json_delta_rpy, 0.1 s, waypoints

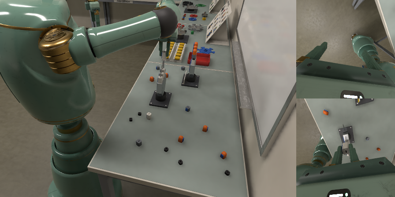R 511 -28 258, -1 -1 -100, 77 -63 0, 21. L 293 438 304, 0 0 -100, 0 -100 0, 110. Base. Camera 45 -850 711, 33 72 -61, 91 -42 0

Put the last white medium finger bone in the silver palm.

{"right": {"position": {"x": -0.9, "y": -0.3, "z": -10.5}, "rotation": {"roll": -0.2, "pitch": -0.6, "yaw": -0.5}, "grip": 0.00}, "left": {"position": {"x": -0.3, "y": -0.7, "z": 0.6}, "rotation": {"roll": 0.0, "pitch": -0.2, "yaw": 0.0}}, "base": {"forward": 0.0, "left": 0.1, "turn_left": 0.1}}
